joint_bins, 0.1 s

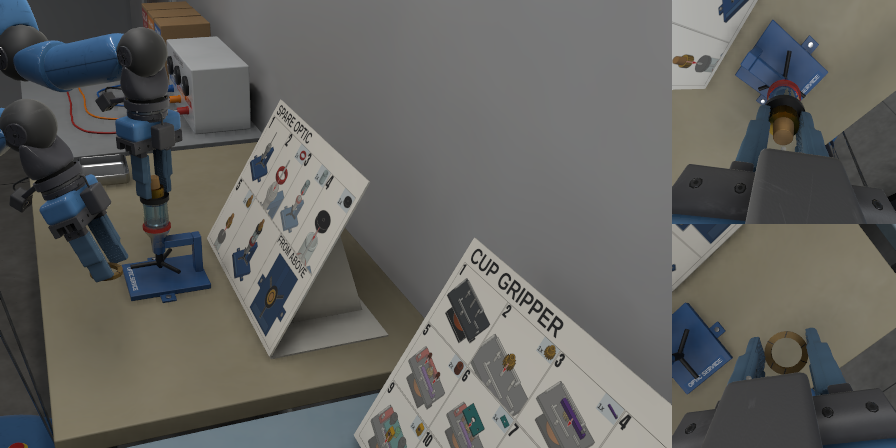R joints -1 1 102 0 -79 0, 538 -204 134, 42 1 -91, 3 -100 0, 45. L joints -26 26 80 0 -106 -4, 534 -9 175, 0 0 -100, -51 -86 0, 30. Torso joints 845. Base. Camera 1040 -1197 702, -15 89 -42, 98 17 2

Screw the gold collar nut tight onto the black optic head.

128 128 128 128 128 128 96 128 128 128 128 128 86 53 128 128 128 128
